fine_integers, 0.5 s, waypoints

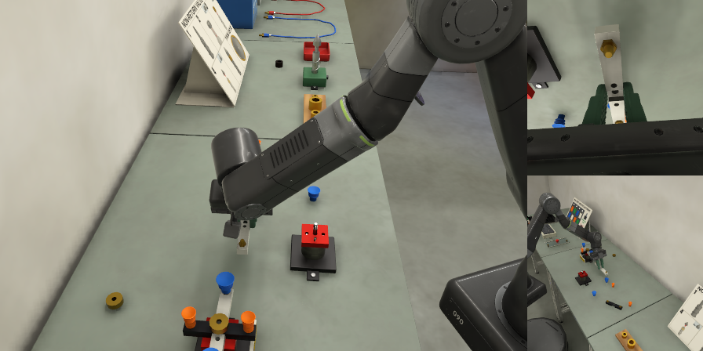R 495 -344 925, -12 -33 -94, 93 -36 0, 20. Base. Camera 656 263 1522, -25 -75 -61, -95 31 0
49542,-34441,92507,23927,16460,-4316,1974,0,0,0

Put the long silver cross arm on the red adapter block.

39866,-28641,97007,23884,16574,-4363,13,18,46,2
